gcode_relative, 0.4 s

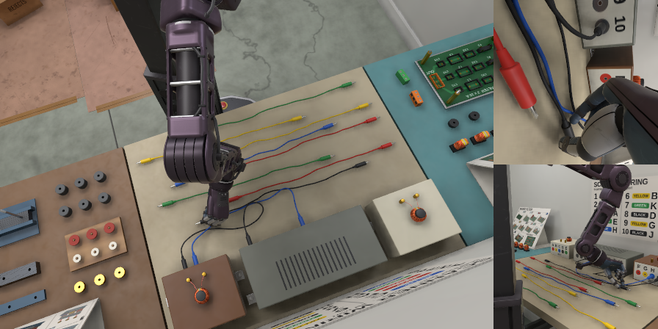R 108 -484 15, -53 -33 -78, 52 -85 0, 9, tips 12 24 105, 13 55 105, 6 36 63, -8 34 56, -18 33 50. Base. Camera 299 -653 965, -12 34 -93, 98 21 -5

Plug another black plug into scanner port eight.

G91 G1 X-0.1 Y0.4 Z-3.4 A0.0 B0.0 C0.0 S9.3
